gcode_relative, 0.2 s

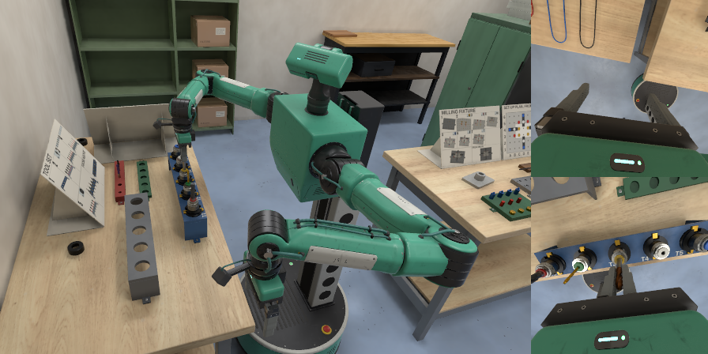R 468 -245 212, 0 0 -100, -1 -100 0, 11. L 437 548 306, 0 0 -100, 0 -100 0, 110. Base. Camera 640 979 960, -33 -76 -56, -94 34 9

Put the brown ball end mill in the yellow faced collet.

T1 G91 G1 X-0.3 Y-0.4 Z-15.0 A0.0 B0.0 C0.0 S0.3
